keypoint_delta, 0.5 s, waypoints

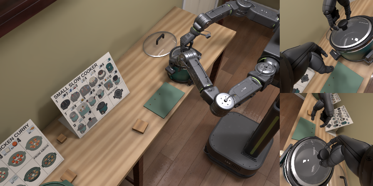R 270 1190 1219, 0 100 1, -91 0 -42, 26, tips 9 12 105, 17 65 105, 5 37 58, -9 35 52, -18 34 46. L 206 1200 1087, 1 100 1, 49 0 -87, 22, tips 13 -15 105, 13 -63 105, 5 -36 62, -8 -34 55, -18 -33 50. Base. Camera 1399, 0 80 60, 100 0 0

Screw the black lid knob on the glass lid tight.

R500500500476500490524500512t496523499i505478497m500500499r500500500l501500499 L500500500500500501500500501t499500500i500500500m500500500l500500500 B500500500
